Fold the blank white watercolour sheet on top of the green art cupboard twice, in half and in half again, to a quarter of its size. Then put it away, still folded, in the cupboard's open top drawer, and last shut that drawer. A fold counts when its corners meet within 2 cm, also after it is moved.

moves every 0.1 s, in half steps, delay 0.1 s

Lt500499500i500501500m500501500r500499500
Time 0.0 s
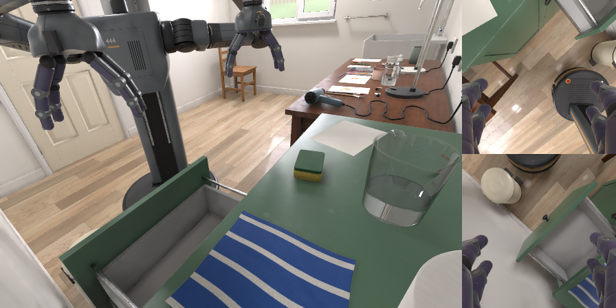C531 R427537367500600500599500516151t522413676i522587676m478587676r478413676e335487421 L518538456500600500401500484151t522588676i522412676m478412676r478588676e534519552

L507502495500498500500
L519508489500496500500e501504496
R500500500 L535518479500494500500e503512490
L556526468500490500500e505518479
L573534457500486500500e506516475
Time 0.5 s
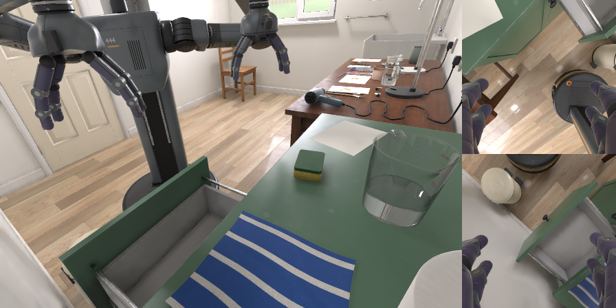C531 R427537367500600500599500516151t522413676i522587676m478587676r478413676e335487421 L524541452500600500402500480151t522587676i522413676m478413676r478587676e534520551

L580538454500484498500e506508475
L584538452500482498500e506500475
L584538452498482498500
L584538452498484498500
L584540452500484498500
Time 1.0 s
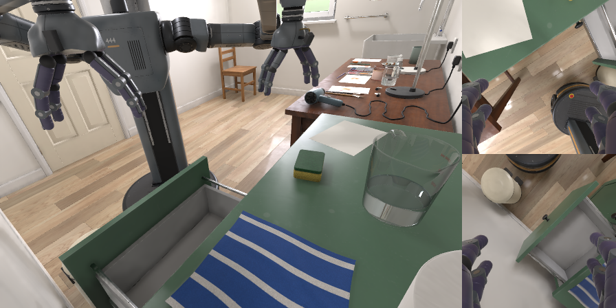C531 R427537367500600500599500516151t522413676i522587676m478587676r478413676e335487421 L546552440499600501406499465151t522587676i522413676m478413676r478587676e537521542

L586540449498484498500
L584538450498482498500
L584538452497482496500
L584538452497484496500
L580538452498484498500
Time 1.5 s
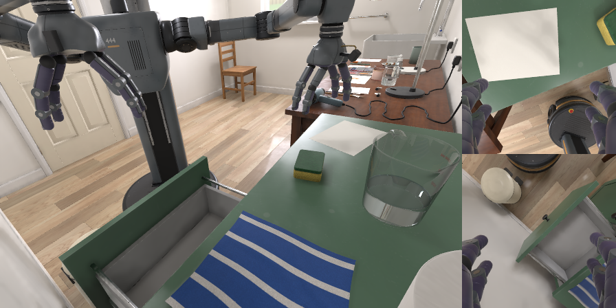C531 R427537367500600500599500516151t522413676i522587676m478587676r478413676e335487421 L567561427499600501413500452151t522587676i522413676m478413676r478587676e539512530

L574534455498486498500e495450434
L559528463498488498500
L543514474497492496500
L520510487497496496500
L507502495
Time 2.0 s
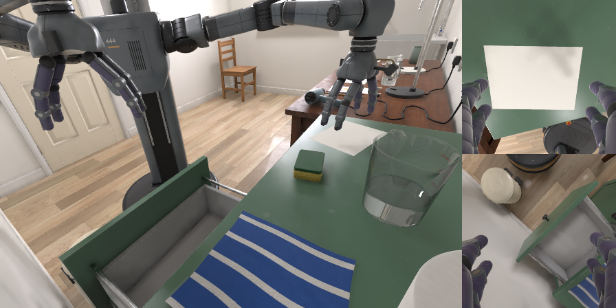C531 R427537367500600500599500516151t522413676i522587676m478587676r478413676e335487421 L586570417500600501419500441151t522587676i522413676m478413676r478587676e537500514

hold
hold
hold
hold
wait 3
L500510500
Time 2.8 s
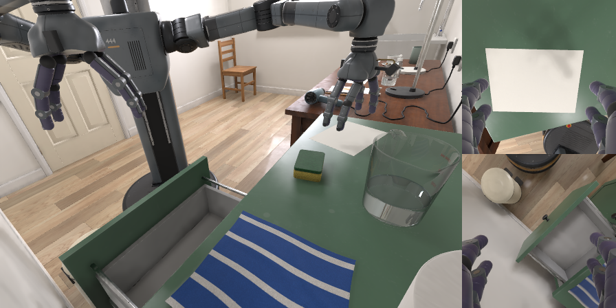C531 R427537367500600500599500516151t522413676i522587676m478587676r478413676e335487421 L586570417500600500419500441151t522587676i522413676m478413676r478587676e537501514

L502522502
L507538503e499494494
L511546505e497490494
L509544505
L507538503
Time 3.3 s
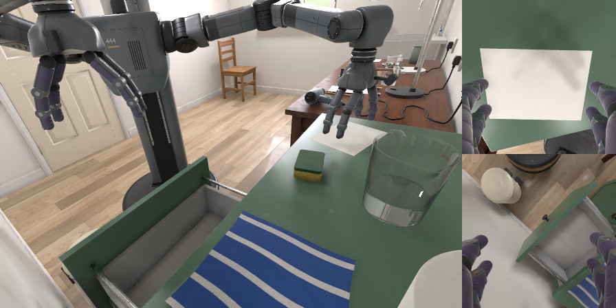C531 R427537367500600500599500516151t522413676i522587676m478587676r478413676e335487421 L588578417500600500419500441151t522587676i522413676m478413676r478587676e537500513

L502530502
L500524500
L500516500e499492492
L500510500
L500512502
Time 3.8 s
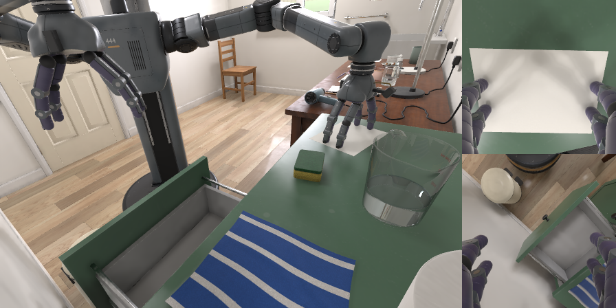C531 R427537367500600500599500516151t522413676i522587676m478587676r478413676e335487421 L588585417500600500419500441151t522587676i522413676m478413676r478587676e537500511

hold
hold
Lt500495500i500505500m500506500r500495500
L500514502
Li500506500r500494500
L500514502t500494501i500508501m500509501r500492501
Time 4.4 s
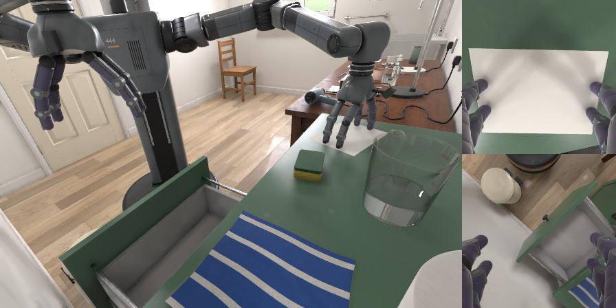C531 R427537367500600500599500516151t522413676i522587676m478587676r478413676e335487421 L588585417501600499419500441151t522586675i522414675m478414674r478586674e537499511

L500516502t500494501i500508501r500491501
Li500508502m500509502
Lt500494501
L503518504502500502500r500495502
Lt500494501m500506502
Lt500495503i500509503m500511504r500489504
Lt500490504i500517504m500519505r500481505
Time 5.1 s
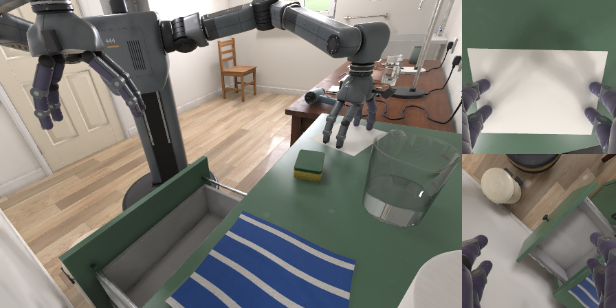C531 R427537367500600500599500516151t522413676i522587676m478587676r478413676e335487421 L588585417501600499419500441148t522584674i522417674m478416674r478584674e536499510

Lt500484505i500525505m500527505r500473505
Lt500483504i500526505m500527505r500472505
Li500524504
Lr500477503
Lt500492501i500517501m500517502r500482501
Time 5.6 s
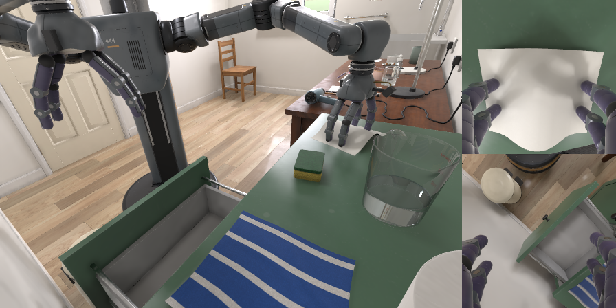C531 R426537367500600500599500516151t522413676i522587676m478587676r478413676e335487421 L588584417501600499419500441121t522572678i522432678m478431678r478570678e536499510

Lt500495500i500512500m500512501r500486501
Lt500497499i500507500m500508500r500490500
Li500505499m500505499r500492499
L504504497500500500500t500498499i500505499m500506500r500491500
L502508500t500492499i500514499m500514500r500483500
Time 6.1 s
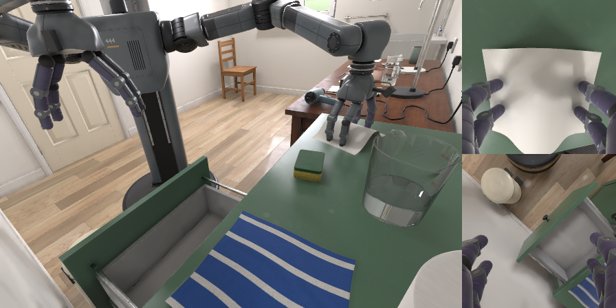C531 R426537367500600500599500516151t522413676i522587676m478587676r478413676e335487421 L588584417501600500419501441114t522568678i522435678m478435677r478567677e536499510

L501514504t500486499i500520499m500520499r500477499
L499512508500500502500t500486499i500519499m500521499r500477499
L501510506t500487500i500518499m500520499r500479499
L502506502t500487499i500517498m500517498r500482498
L500502502t500487499i500516498m500515498r500484498
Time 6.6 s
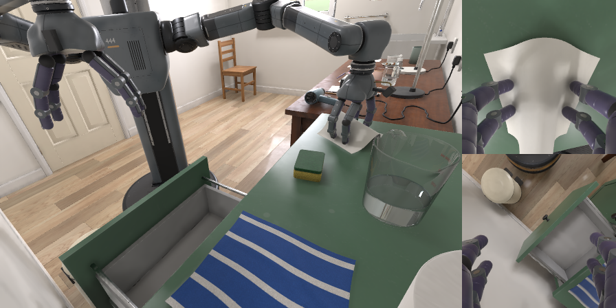C531 R427537367500600500599500516151t522413676i522587676m478587676r478413676e335487421 L588584417500600500419500441080t522553676i522454676m478456676r478545675e536499510

L500498502t500486498i500516497m500514498r500484498
L500498502t500484498i500518497m500516498r500483498
L500498500t500485498i500517497m500515498r500484498
L500498500t500486498i500516497m500514497r500485497
L500496502t500488498i500514497m500512497r500487497
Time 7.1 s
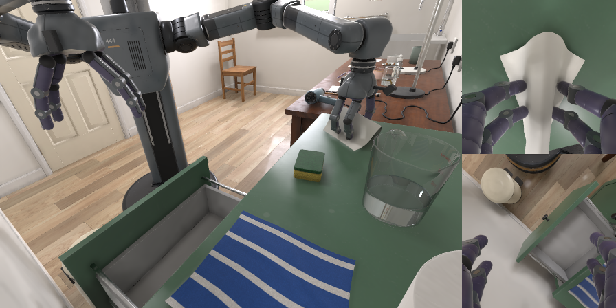C531 R427537367500600500599500516151t522413676i522587676m478587676r478413676e335487421 L588583417500600500419500441040t522533674i522474673m478476673r478523673e536499511

L500498502t500489499i500512498m500510498r500489498
L500498502t500491499i500510498m500508499r500491499
L500498500t500493499i500508499m500507499r500493499
L500498500t500493499i500508499m500507499r500493499
L500498500t500494499i500507499m500507499r500493499
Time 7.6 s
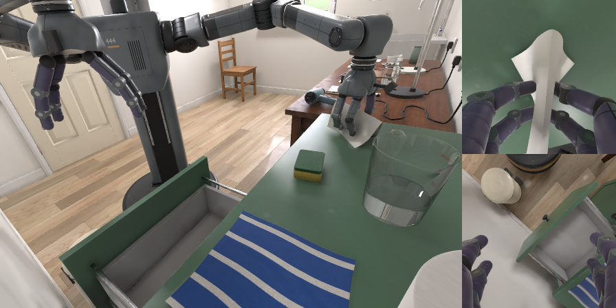C531 R427537367500600500599500516151t522413676i522587676m478587676r478413676e335487421 L588581417500600500419500441012t522520672i522488671m478489670r478510670e536498511

L500496502t500494499i500507499m500506499r500494499
Lt500494499m500508498r500493498
L500498500i500506499m500509498r500492498
L498498500t500495499i500505499
L498498500t500495499i500506499m500510497r500490497
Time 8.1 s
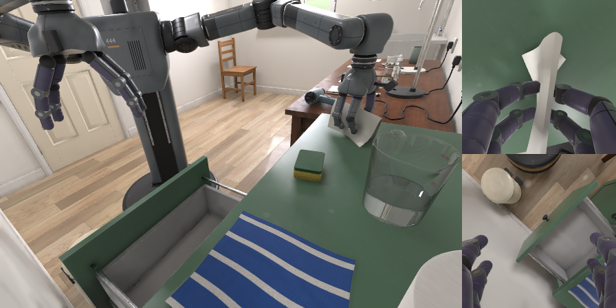C531 R427537367500600500599500516151t522413676i522587676m478587676r478413676e335487421 L589580418500600500419500441001t522514672i522494670m478490672r478509672e536498512

L500498500m500511496r500489496
L500498500t500494499i500507498
L500498500m500512495r500488495
L500498500t500493498
Li500508497m500513495r500487495
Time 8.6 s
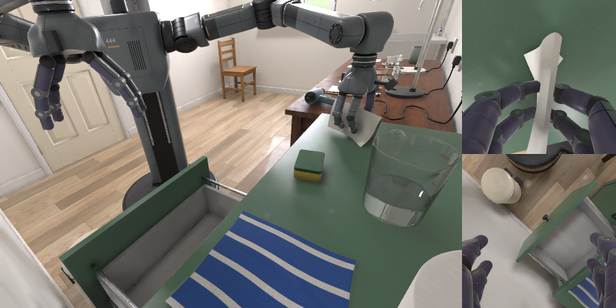C531 R427537367500600500599500516151t522413676i522587676m478587676r478413676e335487421 L588580417500600500419500441000t522513673i522494671m478490673r478509673e536498512

Lt500493498i500509497
L500498500
Lt500492497m500514494r500486494
Li500510496
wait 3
L500498500
hold
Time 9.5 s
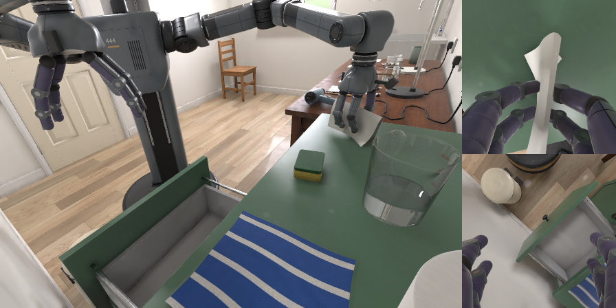C531 R427537367500600500599500516151t522413676i522587676m478587676r478413676e335487421 L589579417500600500419500441000t522513674i522494672m478490674r478509674e536498512

L498500500
hold
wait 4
L500502502
hold
hold
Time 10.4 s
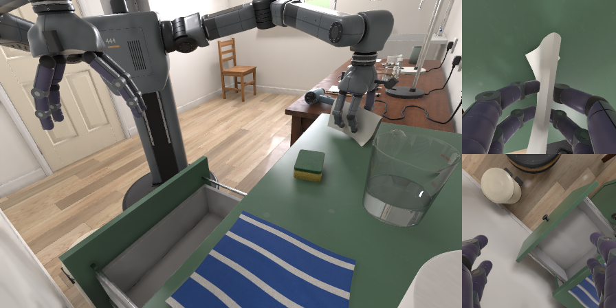C531 R427537367500600500599500516151t522413676i522587676m478587676r478413676e335487421 L588579418500600500419500441000t522513674i522494672m478490674r478509674e536498512

hold
Lt500501500i500500501m500504498r500496498
Lt500527505i500470507m500474505r500526505
Lt500549503i500442505m500447503r500553504
Lt500546502i500444503m500441501r500559501
Lt500533497i500459497m500449494r500552494
L500498500m500478497r500524496
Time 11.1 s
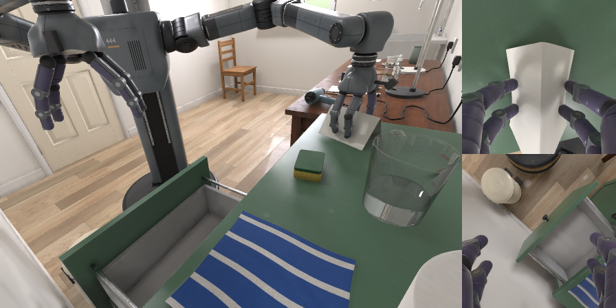C531 R427537367500600500599500516151t522413676i522587676m478587676r478413676e335487421 L588580418500600500419500441088t522555678i522448679m478448679r478552679e536498512

Lm500495499r500506499
Lm500504501r500496501
Lt500501500
hold
hold
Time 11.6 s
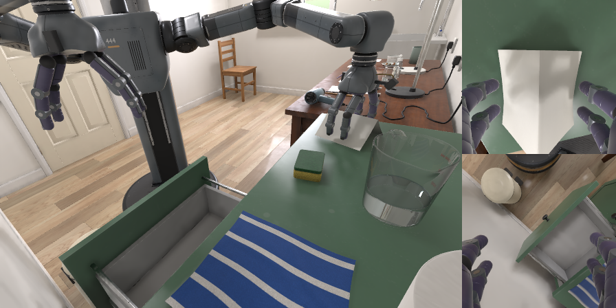C531 R427537367500600500599500516151t522413676i522587676m478587676r478413676e335487421 L589579418500600500419500441121t522570676i522430676m478428676r478572676e536498512

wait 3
Lr500499500
L500498500
hold
hold
L498490500t500499500i500502500m500502500r500497500
L498482502t500495500i500505500m500506500r500494500
L498480502i500505500
L498482502i500506500m500506500r500494500
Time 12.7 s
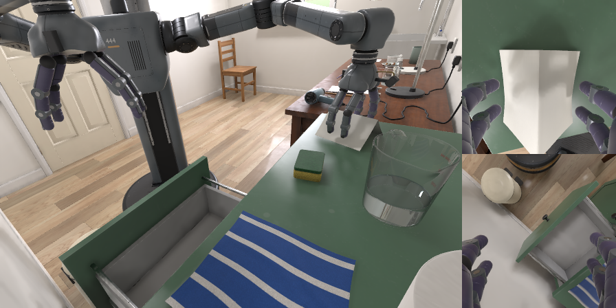C531 R427537367500600500599500516151t522413676i522587676m478587676r478413676e335487421 L589577418500600500419500441119t522569676i522431676m478431676r478568676e536498512

L500484500t500498500i500506500m500506500r500494500
L500488500i500506500m500506500r500494500
Lt500498500i500506500m500506500r500494500
Lt500496500i500506500m500506500r500494500
Lt500496500i500506500m500506500r500494500
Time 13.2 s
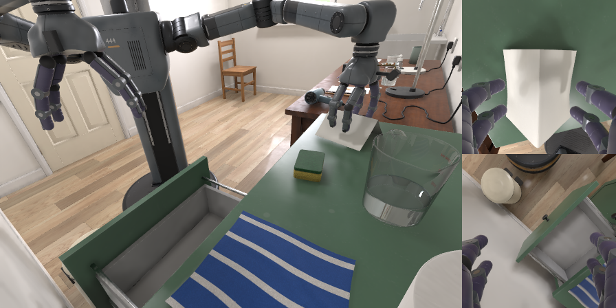C531 R427537367500600500599500516151t522413676i522587676m478587676r478413676e335487421 L588574418500600500419500441106t522565676i522440676m478440676r478560675e536497513

Lt500495500i500506500m500506500r500494500
Lt500496500i500506500m500506500r500494500
Lt500495500i500505500m500505500r500494500
Lt500495500i500505500m500505500r500494500
Lt500495500i500505500m500505500r500495500
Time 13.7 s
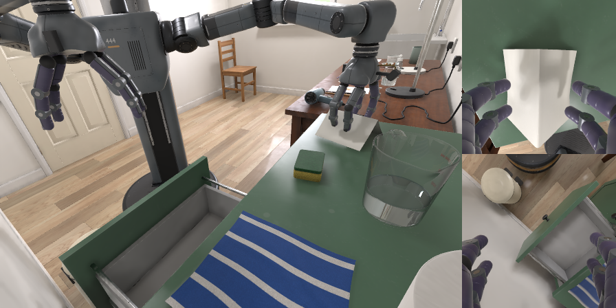C531 R427537367500600500599500516151t522413676i522587676m478587676r478413676e335487421 L588574418500600500419500441091t522558676i522448676m478448676r478551675e536497513

Lt500495500i500505500m500505500r500495500
Lt500495500i500505500m500505500r500495500
Lt500495500i500505500m500505500r500495500
Lt500495500i500505500m500505500r500495500
Lt500495500i500505500m500505500r500495500
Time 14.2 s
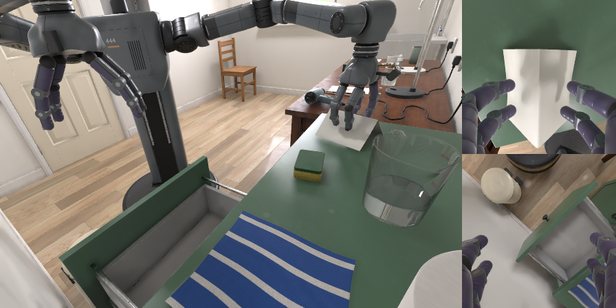C531 R427537367500600500599500516151t522413676i522587676m478587676r478413676e335487421 L588574418500600500419500441076t522550676i522455676m478455676r478544675e536497513

Lt500495500i500505500m500505500r500495500
Lt500495500i500505500m500505500r500495500
Lt500495500i500505500m500505500r500496500
Lt500495500i500505500m500505500r500496500
Lt500495500i500505500m500505500r500496500
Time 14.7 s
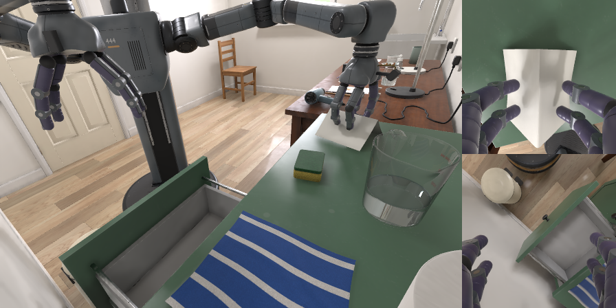C531 R427537367500600500599500516151t522413676i522587676m478587676r478413676e335487421 L588574418500600500419500441062t522543676i522462676m478462676r478537676e536497513

Lt500495500i500505500m500505500r500496500
Lt500495500i500505500m500505500r500496500
Lt500495500i500505500m500505500r500496500
Lt500495500i500505500m500505500r500496500
Lt500495500i500505500m500504500r500496500
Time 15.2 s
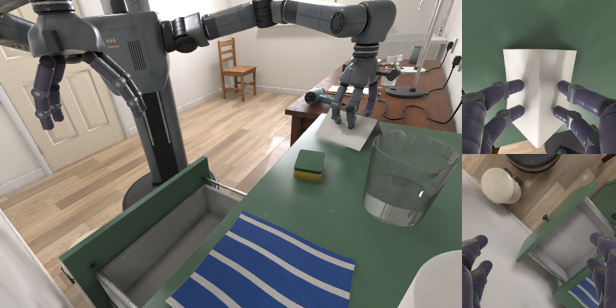C531 R427537367500600500599500516151t522413676i522587676m478587676r478413676e335487421 L588574418500600500419500441047t522535676i522469676m478469676r478532676e536497513

Lt500495500i500505500m500504500r500496500
L498498500t500495500i500504500m500505500r500496500
L498496500t500496500i500505500r500496500
L500494502t500495500i500505500m500505500r500496500
L500492502t500495500i500505500m500505500r500495500
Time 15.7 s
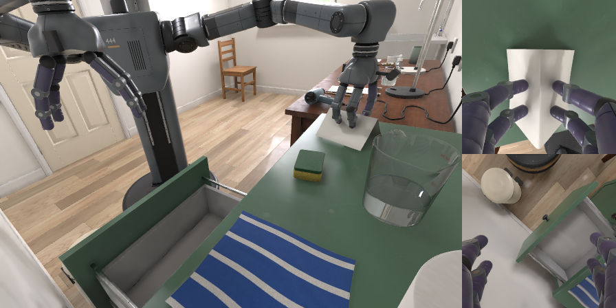C531 R427537367500600500599500516151t522413676i522587676m478587676r478413676e335487421 L588574418500600500419500441034t522528676i522475676m478474676r478527676e536497513

L500492500t500495500i500505500m500505500r500495500
L500492500t500495500i500505500m500506500r500495500
L500490500t500495500i500506500m500506500r500495500
L500490500t500494500i500506500m500506500r500494500
L500490500t500494499i500506499m500507499r500494499
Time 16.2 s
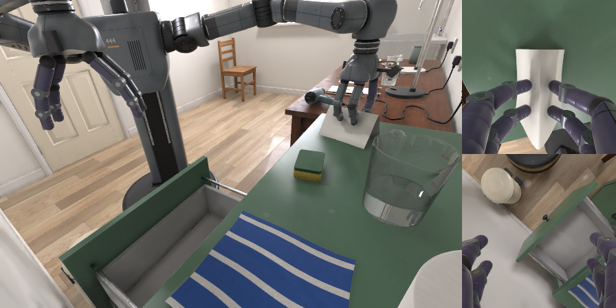C531 R427537367500600500599500516151t522413676i522587676m478587676r478413676e335487421 L588571418500600500419500441023t522522676i522480676m478479677r478523676e536497513

L498490500t500494499i500507499m500508499r500494499
L498492500t500494499i500507499m500508499r500494499
L500494500t500494500m500507499r500494500
L500494500t500495500i500506500m500507499
L500494500t500494500i500506500m500507499r500494500
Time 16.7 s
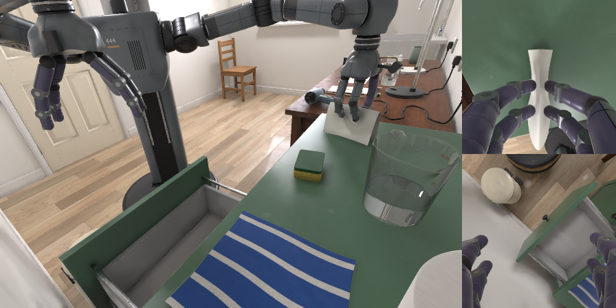C531 R427537367500600500599500516151t522413676i522587676m478587676r478413676e335487421 L588569418500600500419500441009t522516676i522487676m478486677r478517676e536496513

Lt500493499i500506499m500507499r500493499
L500496500t500493499i500507499m500507499r500493499
Lt500493499i500507499m500507499r500493499
Lt500493499m500507499r500494499
Lt500498499i500502499m500507499r500493499
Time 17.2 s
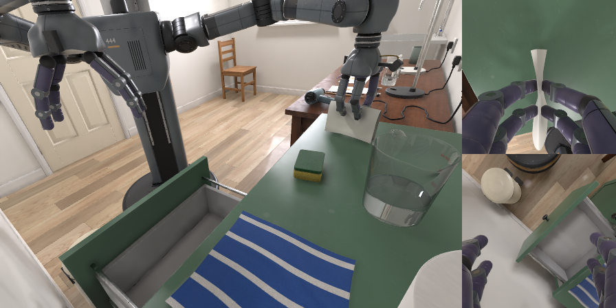C531 R427537367500600500599500516151t522413676i522587676m478587676r478413676e335487421 L588568418500600500419500441000t522510677i522491677m478491677r478512677e536496513

Lt500496498i500504498m500504498r500497499
Lt500485493i500519491m500519491r500482492
Lt500475488i500533482m500533481r500468482
Lt500468482i500543472m500543471r500458473
L498496500
L498490500498498500500
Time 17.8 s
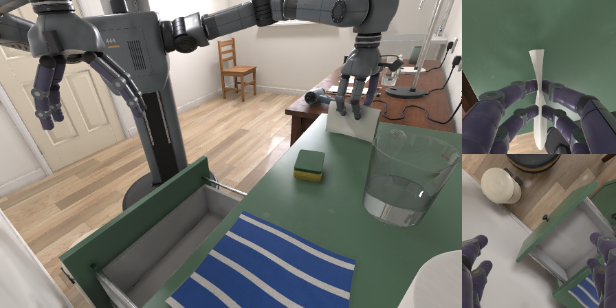C531 R427537367500600500599500516151t522413676i522587676m478587676r478413676e335487421 L588568418500600500419500441000t522509677i522492677m478493677r478511677e536496513

L498484500493498505500m500542472
L498482498486494514500
L498486498477490525500
L497494496468488533500
L495500497463486538500
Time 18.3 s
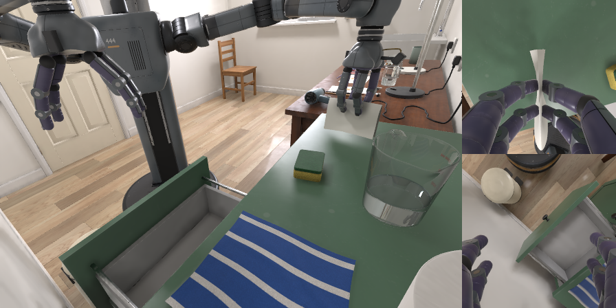C531 R427537367500600500599500516151t522413676i522587676m478587676r478413676e335487421 L588565417493599492422489439000t522509677i522492677m478493677r478511677e537498517

L495502497461484540500
L493504497459484540500
L493506495459484540500
L493508497461484538500
L494510499465486535500t500470482
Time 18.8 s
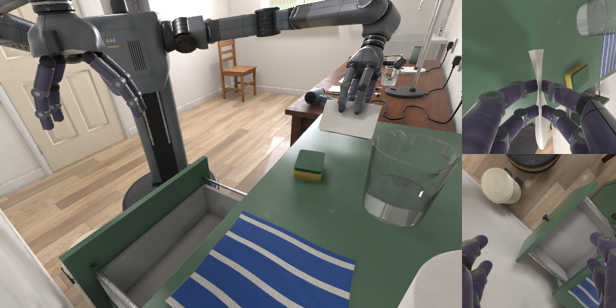C531 R427537367500600500599500516151t522413676i522587676m478587676r478413676e335487421 L585565415461579452446438443000t522508677i522492677m478493677r478511677e539509527

L499516504470488531500
L508524513481492521500
L513534522490496512500
L518538526
L520542527
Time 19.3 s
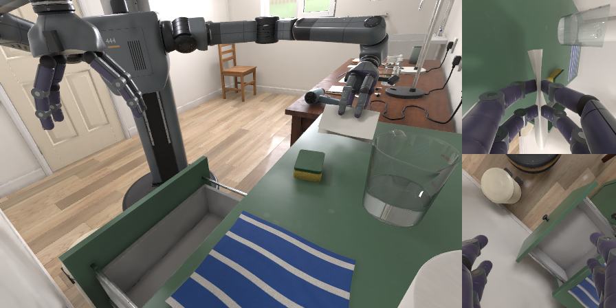C531 R427537367500600500599500516151t522413676i522587676m478587676r478413676e335487421 L585569415451555433468417455000t522508677i522492677m478493677r478511677e538515532

L518540528
L516536524
L512524516
L507514509
hold
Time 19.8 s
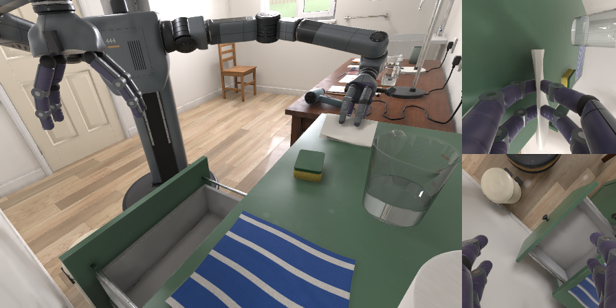C531 R427537367500600500599500516151t522413676i522587676m478587676r478413676e335487421 L590579423451554432468416456000t522508677i522491677m478493677r478511677e539512527

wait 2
Lt500472483i500540474m500539474r500461475
Lt500486491i500523486m500521486r500477486
Lt500506497i500498496m500496496r500501496
Lt500516499i500484499m500482499r500513499
Lt500517500i500481500m500480500r500516500
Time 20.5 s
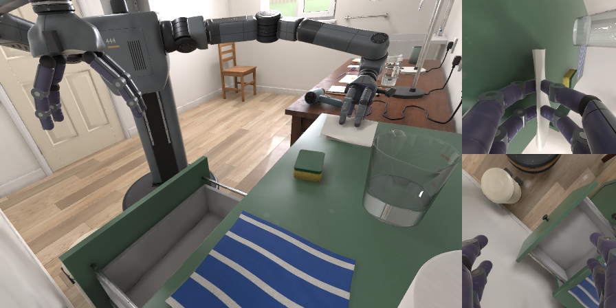C531 R427537367500600500599500516151t522413676i522587676m478587676r478413676e335487421 L591580423451554432468416456000t522510675i522492675m478493675r478511675e539512526

Lt500515502i500481502m500481502r500517502
L500502502t500506501i500486501m500486501
Lt500500501i500488501m500488501r500501500
L505510507t500499500i500496501m500496501
R502500500 L508510513i500499501m500499501
